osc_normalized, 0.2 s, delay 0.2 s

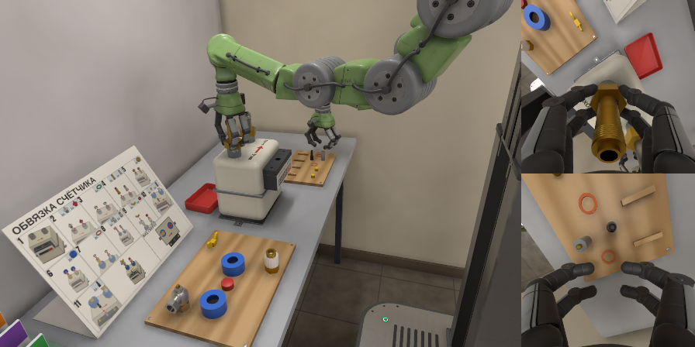R 455 -481 745, 0 0 -100, 94 -34 0, 33, tips 18 -25 130, 18 24 131, -18 24 130, -18 -24 131. L 612 -13 950, 0 -1 -100, 82 -57 1, 27, tips 19 22 146, 18 -22 146, -18 -21 146, -18 21 146. Base. Camera 147 891 1370, 35 -81 -46, -93 -36 -7

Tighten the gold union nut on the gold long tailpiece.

[0.000, 0.000, 0.000, 0.000, 0.000, 0.000, 0.47, 0.000, 0.000, 0.000, 0.000, 0.000, 0.000, 0.000, 0.000, 0.000, 0.000, 0.000, 0.000, 0.003, -0.003, -0.001, 0.000, 0.000, -0.644, 0.80, 0.000, 0.000, 0.000, 0.000, 0.000, 0.000, 0.000, 0.000, 0.000, 0.000, 0.000, 0.000, 0.000, 0.000, 0.000]
